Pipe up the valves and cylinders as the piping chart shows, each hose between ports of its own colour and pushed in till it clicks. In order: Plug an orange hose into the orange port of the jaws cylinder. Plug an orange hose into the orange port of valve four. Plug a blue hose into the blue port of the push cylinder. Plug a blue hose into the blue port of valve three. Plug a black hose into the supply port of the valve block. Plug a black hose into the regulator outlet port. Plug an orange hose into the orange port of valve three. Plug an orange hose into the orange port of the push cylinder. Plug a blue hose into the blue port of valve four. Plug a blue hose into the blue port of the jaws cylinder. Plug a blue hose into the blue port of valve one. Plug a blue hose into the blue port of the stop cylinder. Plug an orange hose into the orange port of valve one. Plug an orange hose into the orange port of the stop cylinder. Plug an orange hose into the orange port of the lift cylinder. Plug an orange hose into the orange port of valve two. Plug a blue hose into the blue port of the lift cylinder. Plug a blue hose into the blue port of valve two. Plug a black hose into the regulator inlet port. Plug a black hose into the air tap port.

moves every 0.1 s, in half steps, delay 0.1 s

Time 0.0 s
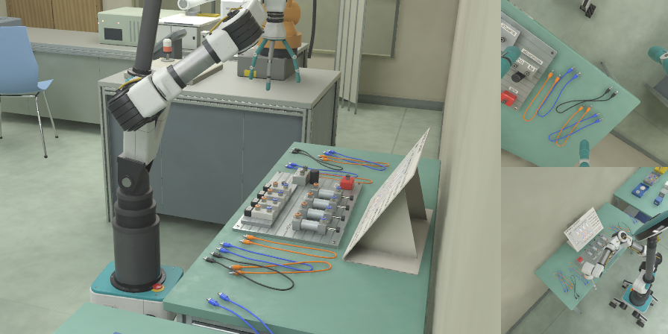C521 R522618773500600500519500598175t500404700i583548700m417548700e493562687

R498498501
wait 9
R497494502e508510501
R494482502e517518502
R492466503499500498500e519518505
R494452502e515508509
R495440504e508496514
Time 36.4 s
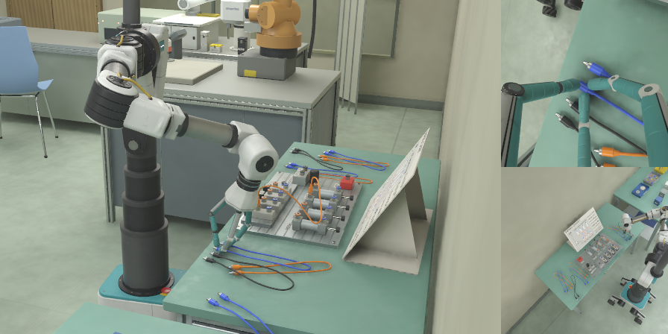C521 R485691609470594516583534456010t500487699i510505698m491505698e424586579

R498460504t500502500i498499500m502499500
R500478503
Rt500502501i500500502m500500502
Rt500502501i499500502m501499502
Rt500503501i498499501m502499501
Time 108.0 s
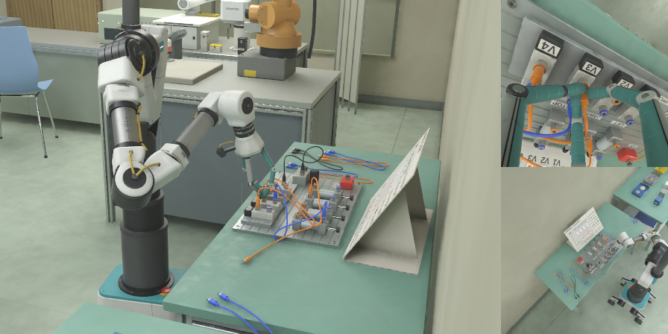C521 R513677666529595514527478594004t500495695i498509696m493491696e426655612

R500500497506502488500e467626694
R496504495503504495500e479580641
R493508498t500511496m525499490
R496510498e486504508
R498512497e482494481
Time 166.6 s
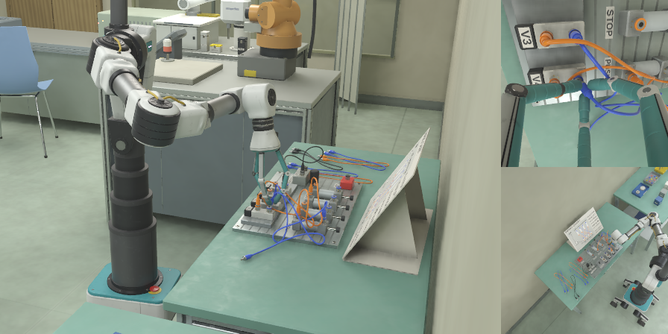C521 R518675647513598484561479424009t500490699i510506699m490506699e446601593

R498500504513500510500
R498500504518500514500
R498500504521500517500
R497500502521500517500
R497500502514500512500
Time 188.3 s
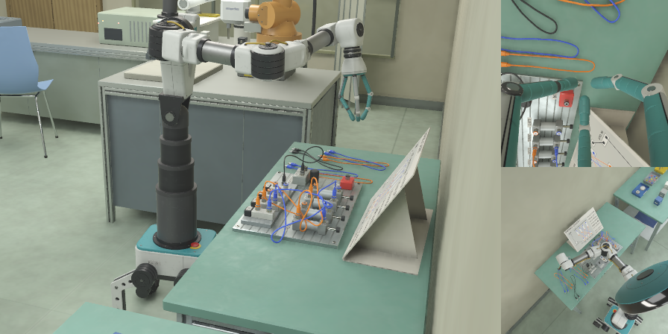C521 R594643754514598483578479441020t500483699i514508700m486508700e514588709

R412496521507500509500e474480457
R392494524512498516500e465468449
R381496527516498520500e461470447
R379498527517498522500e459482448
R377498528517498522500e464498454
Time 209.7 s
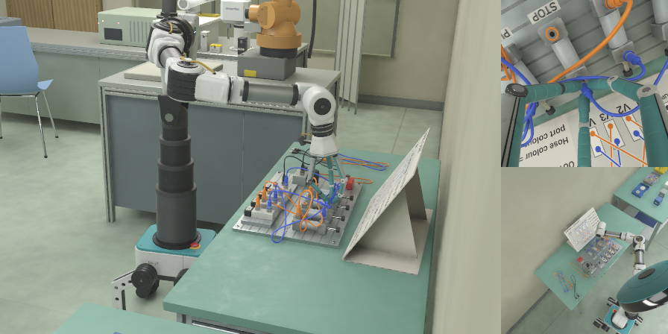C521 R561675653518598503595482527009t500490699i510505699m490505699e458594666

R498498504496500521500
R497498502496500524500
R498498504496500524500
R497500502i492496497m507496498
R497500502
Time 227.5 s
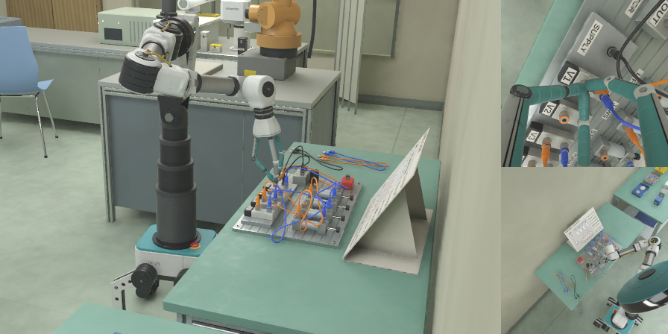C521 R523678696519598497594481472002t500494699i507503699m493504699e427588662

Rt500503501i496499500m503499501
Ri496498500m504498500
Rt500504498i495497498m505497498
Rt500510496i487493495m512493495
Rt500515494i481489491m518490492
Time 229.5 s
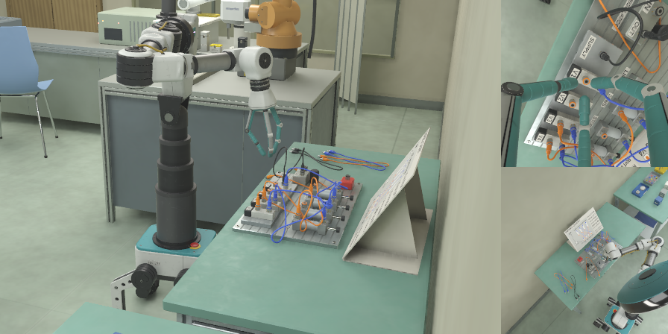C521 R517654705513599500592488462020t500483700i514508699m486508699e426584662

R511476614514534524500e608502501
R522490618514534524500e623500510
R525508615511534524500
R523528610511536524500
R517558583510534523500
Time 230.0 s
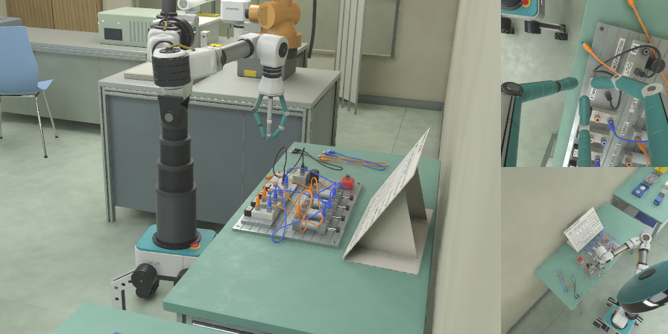C521 R520654730496600509579508439020t500483700i514508699m486508699e453585664

R511588553509532521500
R506608523505522516500
R502618509
R500604503501504502500
R497580502e494526502
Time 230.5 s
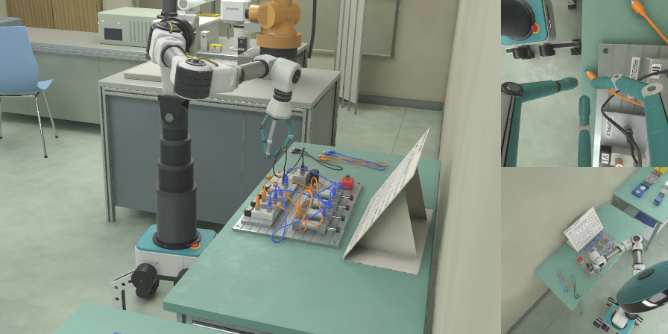C521 R521677737486598514567520428020t500483700i514508699m486508699e462595667

R497548502
R497522502
hold
hold
hold
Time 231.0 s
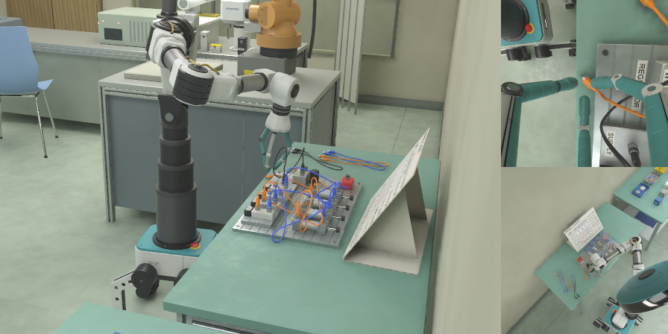C521 R521683737487598514567519428020t500483700i514508699m486508699e462597668

R497502500509492493500t500501500
R498508497517486486500t500505498i495497498m505497498
R495512494522480480500t500502500i498499500m502499500
R495514494525478477500t500503499i497498499m503498499
R496514495527478479500t500503499i497498499m503498499
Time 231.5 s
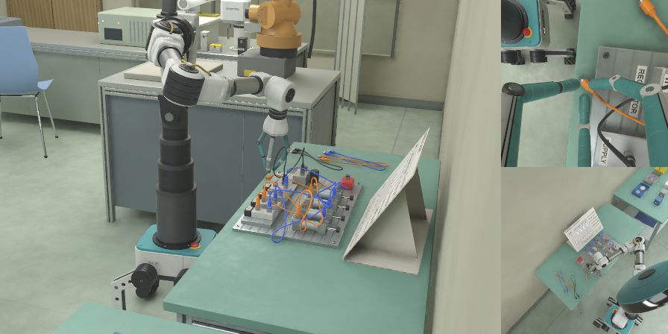C521 R521685737495597525576520438014t500487699i511507699m489506699e452596665

R496516495525480480500t500499500i501500501m499501501
R498518497517486486500
R498520501
R500516503
R500512503
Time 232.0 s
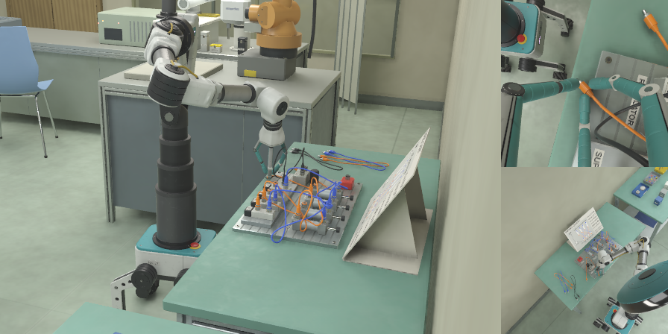C521 R521689737500593536583520448015t500486699i512507700m488507700e446597664

R498506501
R498506501
hold
Ri500501500
hold
Rt500504500i496499500m504499500
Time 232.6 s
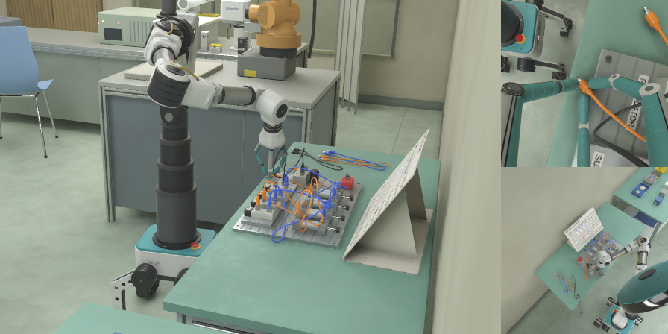C521 R521690736501593537583520448015t500486699i513506699m488506699e446597664

hold
Rt500504500m504499500
Rt500504500i500502500m500501500
Rt500499500i499502500m502500499
Rt500503499i494499499m507497498
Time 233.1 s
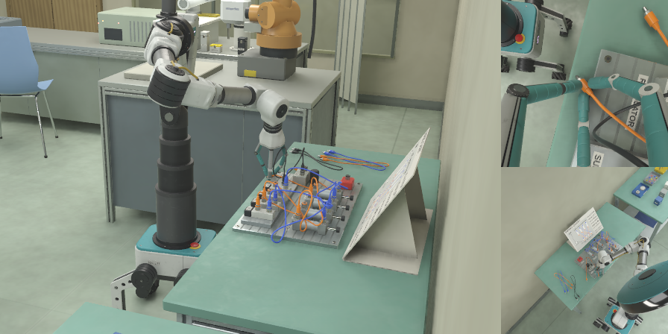C521 R521690736501593537583520448011t500490699i513505699m490505700e446597664

R497498502
R497490502m506498498
R497476502
R498456504i493497498
R498454504i495498498
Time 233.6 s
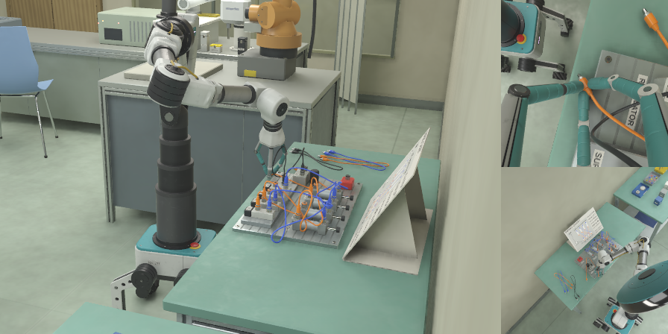C521 R521687736500593537583520448006t500492699i511505699m492503699e445596664

Ri495499498
R498486504
hold
hold
R498498501
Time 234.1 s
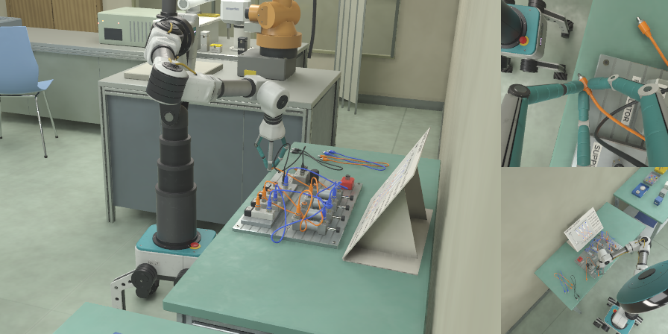C521 R521683737500593536583520448006t500492699i511505699m492503699e445595663

hold
hold
R500500500
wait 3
R507494515500504503500
R518490529498512507500
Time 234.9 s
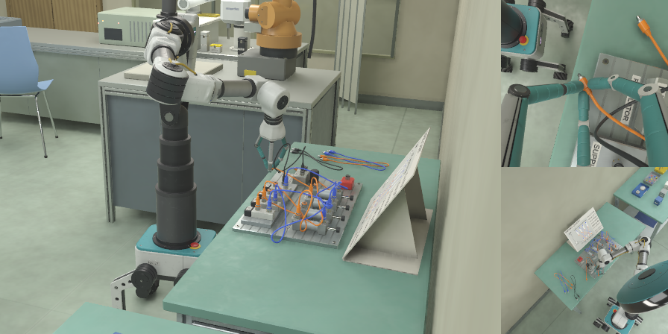C521 R521684737500593536583520448006t500492699i511505699m492503699e445595663

R530488545497520512500
R536488553497528515500e565508515
R539492559496532518500i496499499
R539494559495532519500t500502499i494498498m505498498
R539500559495532519500
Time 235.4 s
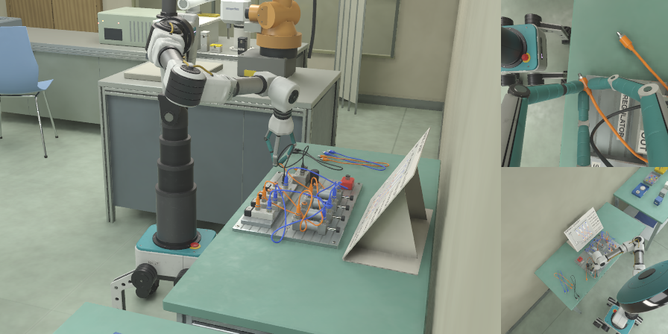C521 R529682748496594535568528432006t500493698i511505699m492503699e461598667

R537504557495532519500
R527514545496524514500
R517522528498516507500
R506526511
R501522504
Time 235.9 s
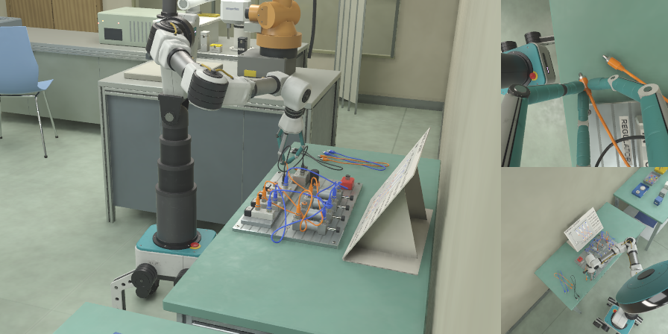C521 R535686756492594533552532421006t500493698i511505699m492503699e472602673

R498520501
R497516502500500500500t500501500i495498499m505499499
R497510502t500497500i498500499m502501499
Rt500491501i503503500m495505500
R500500503t500488501i506505500m491507500
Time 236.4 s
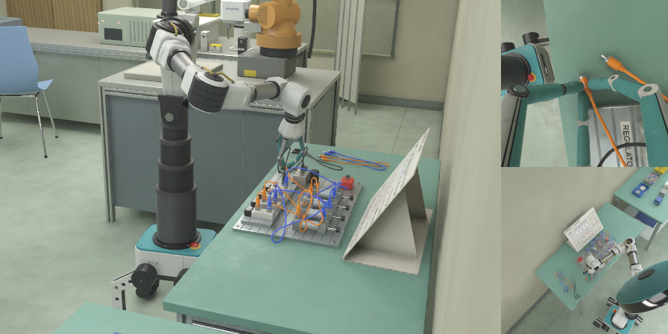C521 R534689756492594533552532421010t500489698i512506699m490504699e472603673

Rt500491501i506504501m491507501
Rm495503501
R498494501
R498478501t500499500
R498464501498502501500t500503500i497498500m503499500
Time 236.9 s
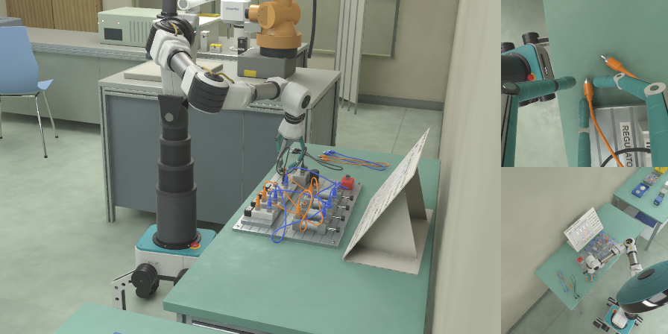C521 R535688756492594533552532421028t500480699i517510700m482510700e472603673

R498470504498510504500t500503499i496497498m504498498
R499486506499522508500t500506498i492495497m508496497
R499500506499528511500t500501500i499499500m501499500e503496500
R502504506497532512500t500503499i496498499m504498499
R502504506496532511500t500499502i503502502m498501502
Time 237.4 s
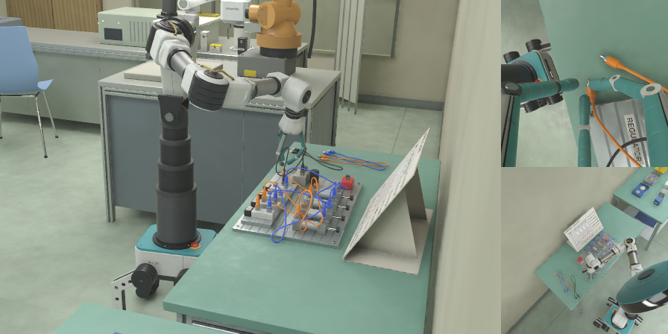C521 R535685756492594533537534414016t500485698i512507698m488507698e472601673

R501506507497530510500t500501500i498499500m502499500
R499504506498520507500t500498501i503502501m497501501
hold
hold
hold
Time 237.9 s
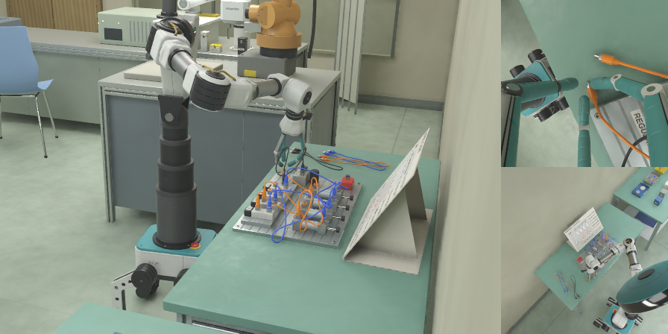C521 R535687757492594533523534409020t500484699i514508699m486508699e473602673

hold
hold
hold
R497496502
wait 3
R498494501500508500500
R497490500499518498500
R495486497497528500500
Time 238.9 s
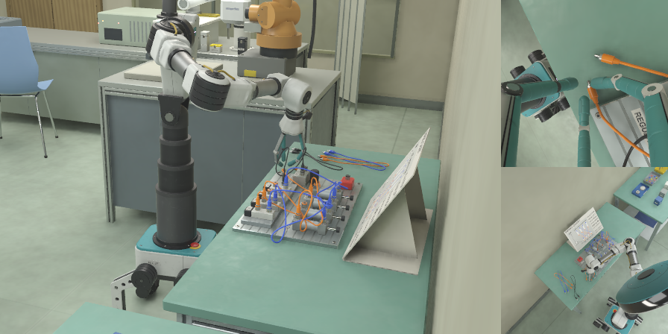C521 R535686757493594533519534408020t500484699i514508699m486508699e472602673

R492484493497536500500
R491488489500540500500
R491494489500540500500
R491502489502540499500
R493508495502538499500
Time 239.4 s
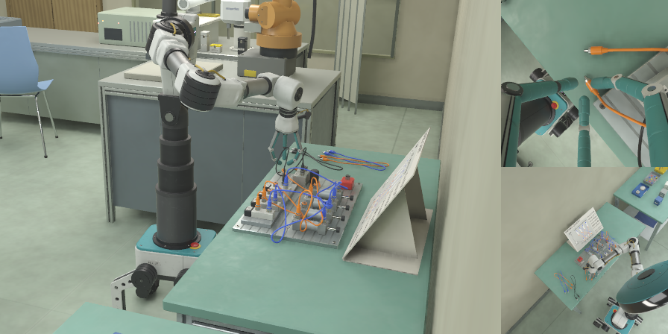C521 R534684754503594533492533406020t500484699i514508699m486508699e465601670

R494514499502532499500
R496512501500522500500
R498508501500512500500
hold
hold
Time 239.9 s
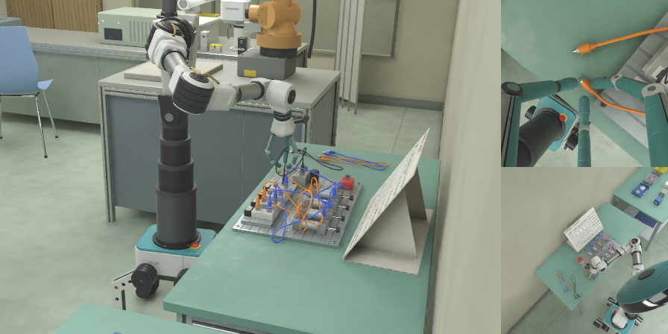C521 R534687754509594533477534409020t500484699i514508699m486508699e461603669

hold
R497512502500502500500t500501500i499499500m501500500
R497524502t500504499i495497499m505498499e497502500
R497526502t500502500i499499500m501500500
R500516503t500502499i498499499m502499499
R500508503t500503499i497498499m503498499
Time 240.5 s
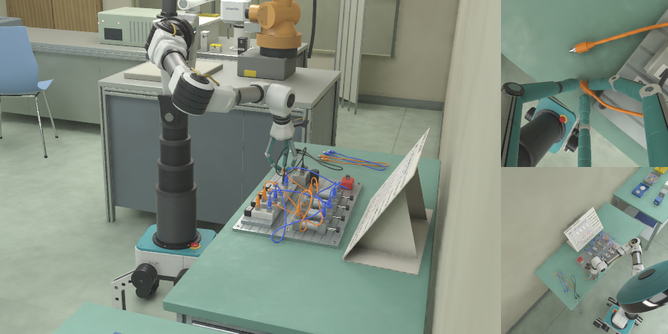C521 R534690754509594533476534409014t500486699i511506699m488507699e462604669

R498506504t500499501i501501501m500500501
R499504506t500498501
Rt500498501m499501501
R499502506
Rt500499500i498498500m502499500
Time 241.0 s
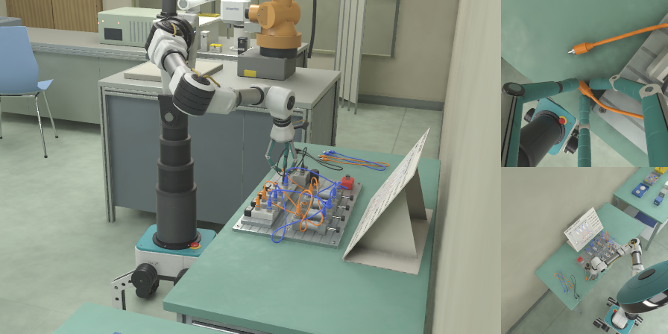C521 R534692754509594533476534409015t500486699i512507700m488507699e462604669

R499500506i496497500m504498500
R499500506i496497500m504498500
Ri498499499m502499499
Rt500504499i495498498m505497498
R498492504
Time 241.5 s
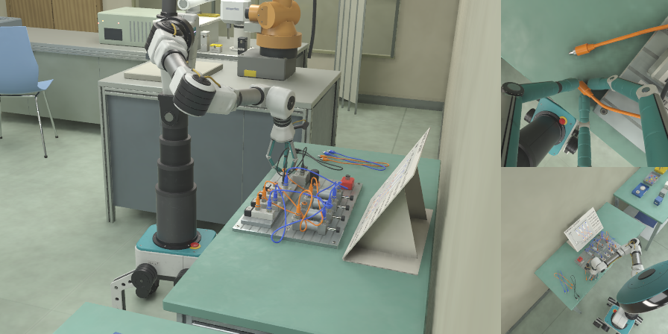C521 R534692755509594533476534409013t500485699i511505700m490506700e462604669

R498482504i495498498
R498464501i495497498
R498452501t500501500
R498460501i495498498m505498498
hold
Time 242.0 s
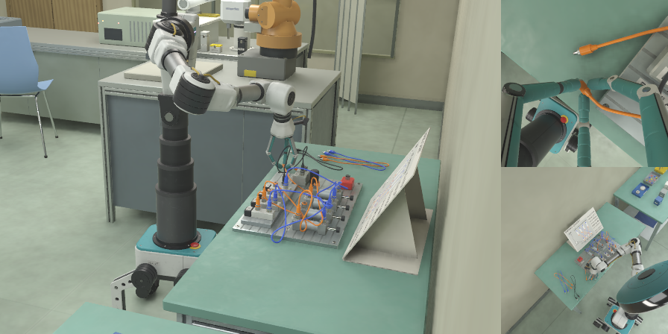C521 R534686755509594533476534409011t500487699i510505699m490505699e462602669

hold
Rt500502499m504499498
hold
R500494503i494498498m506498498
R498472501t500503499
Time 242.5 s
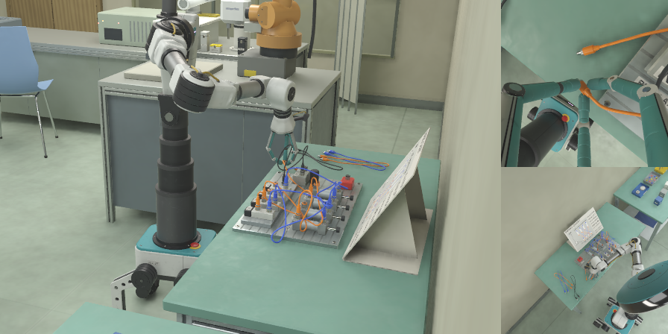C521 R534685755509594533476534409011t500488698i510505699m490505699e462602669

R498446497i493497497m507498498
R496420495498492497500
R495408494494482492500
R495406491489472489500
R496412488484466487500e497456492
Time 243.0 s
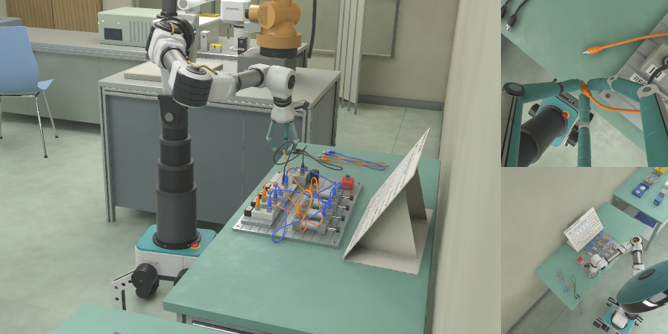C521 R534671753510594532483533407010t500488698i510505699m490505699e461596667

R498418481483462485500
R499424473483460485500i493498498
R500428464483460485500
R502432458482460486500
R506438452482460486500t500502500
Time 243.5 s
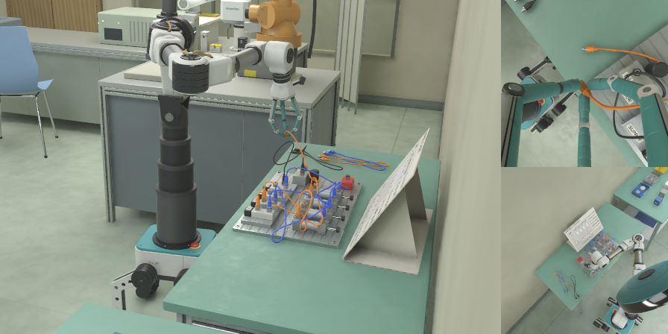C521 R534653746513596523514521403010t500488698i510505699m490505699e459587666

R508444448480460488500
R513452442481460489500
R516460436481460489500
R521472433480460490500
R522482431480460490500
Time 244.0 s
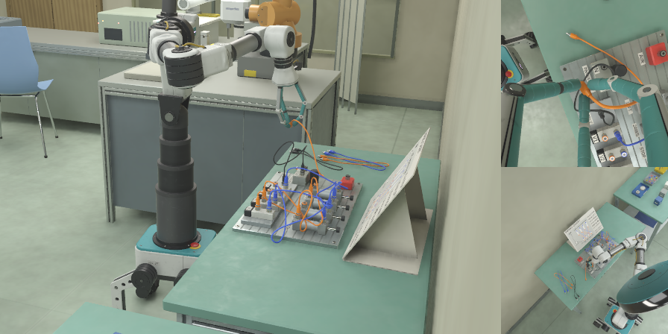C521 R537643733517598514545505411010t500488699i510505699m490505699e455584665

R521492430480460490500
R517498428478460492500m507498498
R504506428478460492500
R491512431477460493500
R474516434478460495500
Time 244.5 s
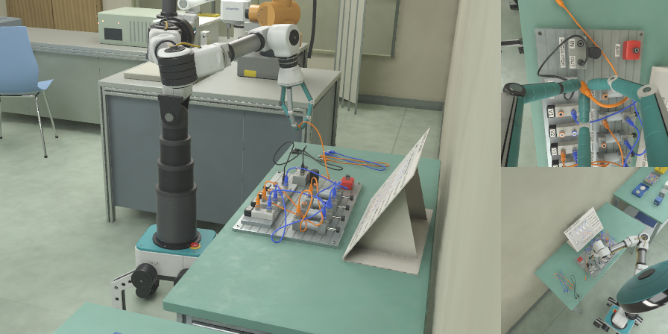C521 R541642715521598504570488430010t500488699i510505699m490506699e449584663

R459518441478458495500
R450522446478460495500
R444528452476460496500i492497497
R447536458478460497500
R454548465479462499500
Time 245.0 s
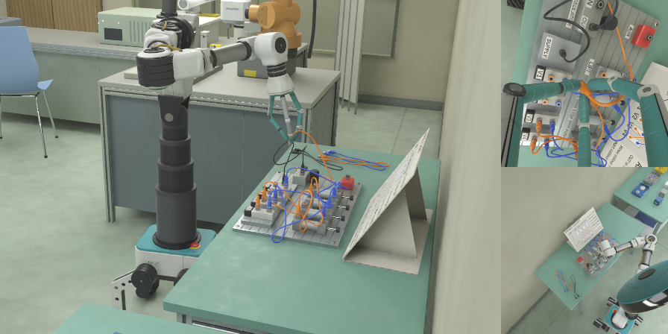C521 R532648701525597495588475458010t500488699i510505699m490506699e433585662

R465574472484472500500
R474598477
R483596485
R491578492i492498498
R496544498
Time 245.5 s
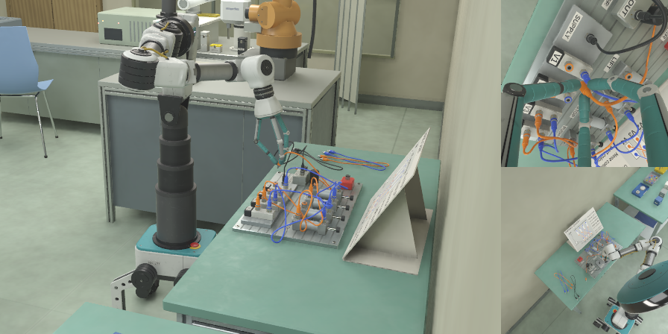C521 R526666695526596490593473475010t500488699i510505699m490506699e425587662

R498518501
hold
R497498502m507498498
hold
hold
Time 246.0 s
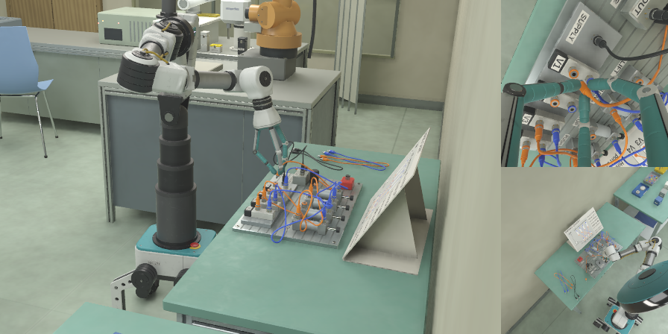C521 R526670695526596490593472475010t500488699i510506699m490506699e425587662

R498506504
R498516504i492497497
R500520503
R498516501
R498508501
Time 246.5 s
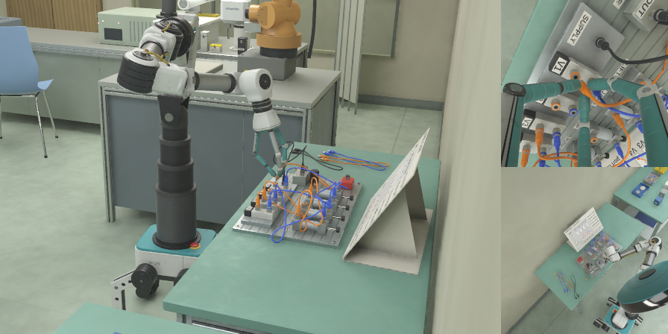C521 R526673695526596490593472475010t500488699i510505699m490506699e426588662

hold
hold
R498500501502500506500
R498498501504500512500
R500498503507500522500
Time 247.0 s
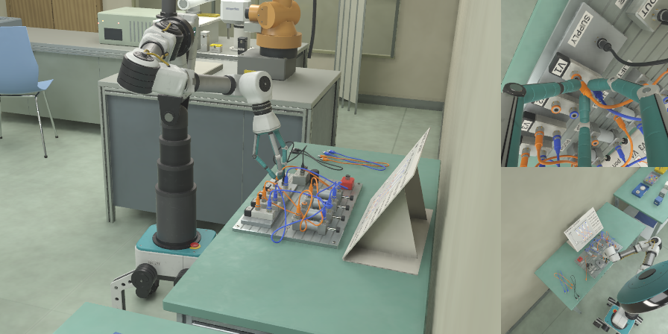C521 R525674695524597491593474474010t500488698i509506699m490506699e427588662

R498496504509500528500e544496498
R498498504510500533500i493497498
R498498504510500533500
R498500504509500524500i494496498m506496498
R498498504
